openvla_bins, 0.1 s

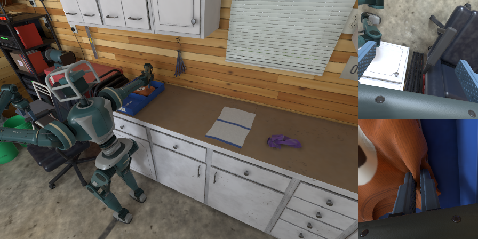R -301 -332 1962, 0 82 57, 48 -50 72, 8. L -1011 -24 1301, 6 76 64, -89 -26 38, 110. Base. Camera 984, -5 -78 -63

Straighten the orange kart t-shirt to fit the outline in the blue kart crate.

128 127 127 128 128 128 54 128 128 128 128 128 128 255 128 128 128
